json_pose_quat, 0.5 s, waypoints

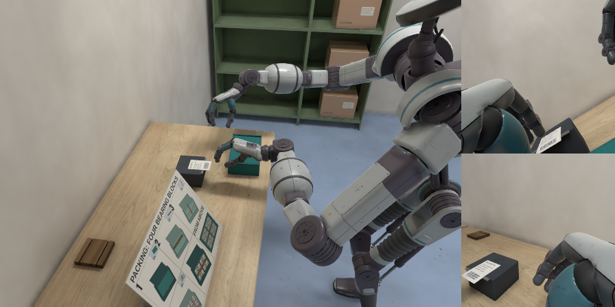R 757 -247 144, 2 58 -82, 94 27 22, 47, tips 22 24 153, 30 92 155, 5 91 154. L 706 -31 104, 71 5 -70, -70 -4 -71, 28, tips 22 -34 154, 30 -82 155, 6 -82 155. Base. Camera 493 1080 1018, 13 -78 -61, -99 -16 -1
{"right": {"position": [0.757, -0.247, 0.144], "rotation": [0.163, -0.545, -0.781, -0.255], "gripper": 0.047, "thumb": [0.022, 0.024, 0.153], "index": [0.030, 0.092, 0.155], "middle": [0.005, 0.091, 0.154]}, "left": {"position": [0.706, -0.031, 0.104], "rotation": [0.282, -0.671, 0.634, -0.263], "gripper": 0.028, "thumb": [0.022, -0.034, 0.154], "index": [0.030, -0.082, 0.155], "middle": [0.006, -0.082, 0.155]}, "base": [0.000, 0.000, 0.000]}

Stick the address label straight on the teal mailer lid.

{"right": {"position": [0.758, -0.247, 0.144], "gripper": 0.046, "thumb": [0.022, 0.024, 0.154], "index": [0.030, 0.091, 0.155]}, "left": {"position": [0.764, -0.023, 0.086], "rotation": [0.279, -0.664, 0.641, -0.266], "gripper": 0.011, "thumb": [0.022, -0.042, 0.153], "index": [0.030, -0.071, 0.154], "middle": [0.006, -0.072, 0.154]}}
